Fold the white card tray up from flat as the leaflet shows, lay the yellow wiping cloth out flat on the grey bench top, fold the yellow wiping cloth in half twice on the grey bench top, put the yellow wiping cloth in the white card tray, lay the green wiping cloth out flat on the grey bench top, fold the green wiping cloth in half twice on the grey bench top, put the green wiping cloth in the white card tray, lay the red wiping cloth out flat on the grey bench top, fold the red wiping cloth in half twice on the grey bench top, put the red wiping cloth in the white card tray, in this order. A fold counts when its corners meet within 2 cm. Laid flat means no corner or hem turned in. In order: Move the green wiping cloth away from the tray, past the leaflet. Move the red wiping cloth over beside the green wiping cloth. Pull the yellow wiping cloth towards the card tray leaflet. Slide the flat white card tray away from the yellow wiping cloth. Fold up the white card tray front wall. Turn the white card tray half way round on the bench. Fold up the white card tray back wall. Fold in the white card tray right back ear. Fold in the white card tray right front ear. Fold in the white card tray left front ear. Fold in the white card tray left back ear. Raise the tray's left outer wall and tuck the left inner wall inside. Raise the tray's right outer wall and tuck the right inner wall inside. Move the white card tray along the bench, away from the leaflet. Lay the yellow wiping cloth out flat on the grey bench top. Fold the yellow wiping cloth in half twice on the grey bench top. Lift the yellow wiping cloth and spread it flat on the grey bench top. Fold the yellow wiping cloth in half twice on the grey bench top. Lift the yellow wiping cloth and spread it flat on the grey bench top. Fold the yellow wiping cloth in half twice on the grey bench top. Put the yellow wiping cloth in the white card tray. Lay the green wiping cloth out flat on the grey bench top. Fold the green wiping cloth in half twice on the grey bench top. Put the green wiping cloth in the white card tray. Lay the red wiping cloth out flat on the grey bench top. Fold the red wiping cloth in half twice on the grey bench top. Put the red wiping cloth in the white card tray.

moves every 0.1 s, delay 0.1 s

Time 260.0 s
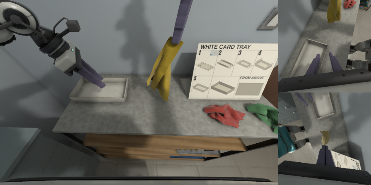C549 R532527329500600503548498588002e583484278 L463572330544588519542499409044e378522264 E500549

R499499500500512500500 L522497505505502488500
R500499500500512500500 L522496505505502488500
R501500500500513500500 L522496504505501488500e497505496
R500501500500513500500 L522497504505501488500
R500500500500512500500 L521496505505502489500
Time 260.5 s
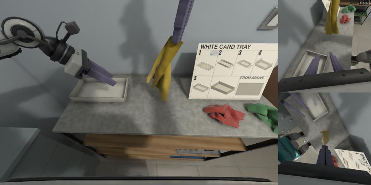C549 R532527329501600503568498574002e582483277 L475569332562574525540498408044e376526262 E500549

R500500501500512500500 L520496505505502489506
R500500501500512500500 L521496505505501488500
R500500500500512500500e499495497 L521496504505501488500
R499500499500512500500 L521496504506502488500
R500500500500512500500 L521496504506502488500
